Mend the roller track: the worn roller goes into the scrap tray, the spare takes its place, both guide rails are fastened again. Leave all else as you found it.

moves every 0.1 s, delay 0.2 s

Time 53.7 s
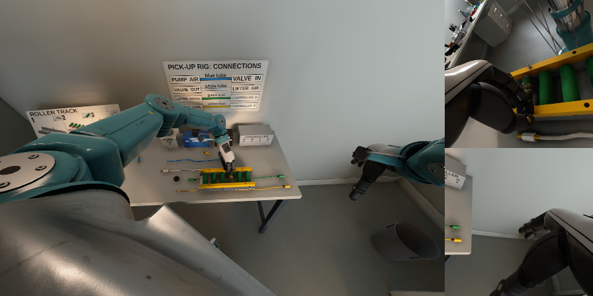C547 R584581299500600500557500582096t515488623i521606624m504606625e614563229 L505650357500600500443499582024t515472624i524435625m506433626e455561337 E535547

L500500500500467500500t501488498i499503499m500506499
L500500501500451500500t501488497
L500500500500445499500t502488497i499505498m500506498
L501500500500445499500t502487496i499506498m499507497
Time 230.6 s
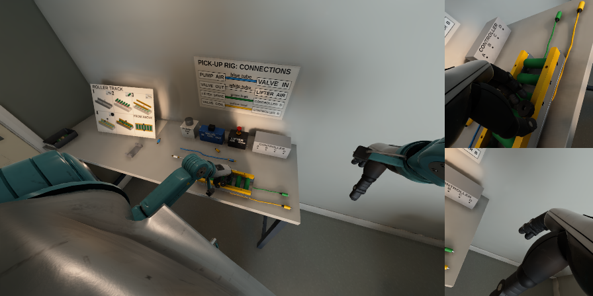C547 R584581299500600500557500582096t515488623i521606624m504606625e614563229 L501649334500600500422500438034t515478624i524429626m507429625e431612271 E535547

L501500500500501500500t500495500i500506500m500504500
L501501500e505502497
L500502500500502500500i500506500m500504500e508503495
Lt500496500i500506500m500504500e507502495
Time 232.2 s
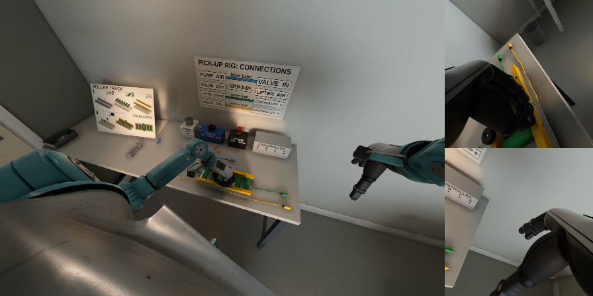C547 R584580299500600500557500582096t515488623i521606624m504606625e614563229 L501649334500600501408499538020t516472624i523438626m506436625e430604298 E535547

L501500500500554500500e536485534
L502500499500554500500e536481533
L502500499500554501500e531473536
L502500499500554501500e529468536
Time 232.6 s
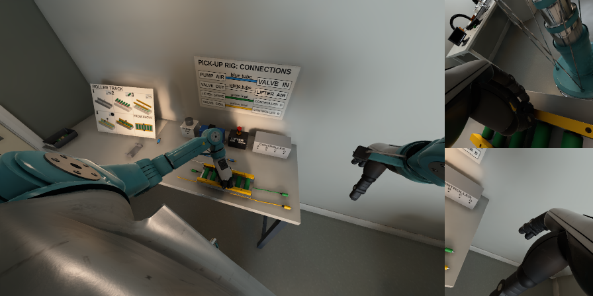C547 R584581299500600500557500582096t515488623i521606624m504606625e614563229 L501650334500600500463500593019t516472624i524438625m506437625e442596313 E535547

L502500499500553501500e530467530
L502500499500553500500e531468524
L501500499500542500500e524476516
L501500499500521501500
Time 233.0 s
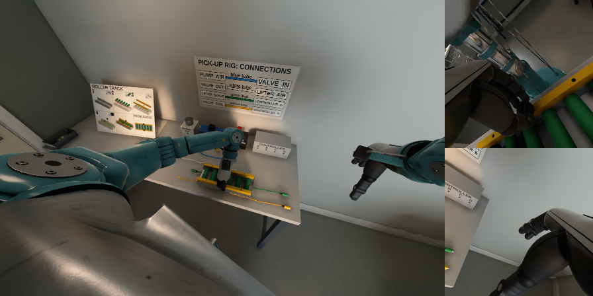C547 R584580299500600500557500582096t515488623i521606624m504606625e614563229 L501649334500600500540500592019t517471624i524438625m506437625e454583327 E535547

Lt498482495
hold
hold
Lt499491498i499505499m500503499
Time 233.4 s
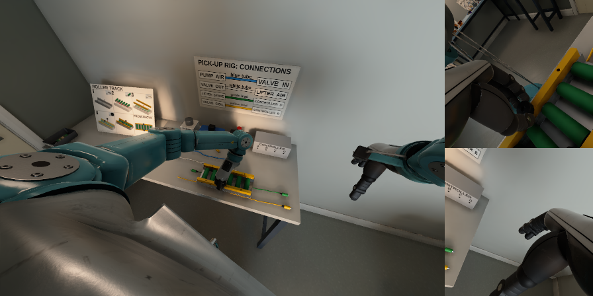C547 R584581299500600500557500582096t515488623i521606624m504606625e614563229 L501649334500600500556500583019t516471624i524438625m506436625e457580328 E535547

L501500498500499500500t501500500i500500501m500501500
L501499498500498500500t501501500i500499500m500499500
L501498499500495500500t500501500i500498500m500498500
L501498499501477500500t500501499i500498499
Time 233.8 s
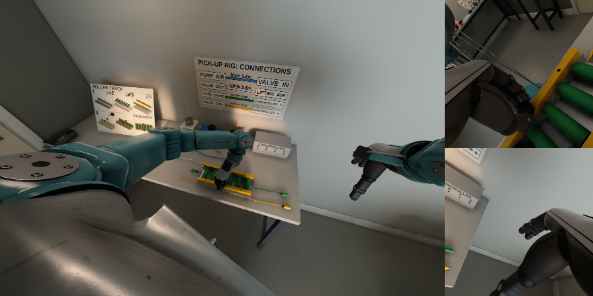C547 R584581299500600500557500582096t515488623i521606624m504606625e614563229 L501649334500600500555500584022t517473625i525437626m506436625e457580328 E535547

L501497499501457500500t500502500i500497500m500497500
L500498500500448500500t499505499i499493499m500495500
L499500500500446500500t499504500
L499501500500446500500t499502500
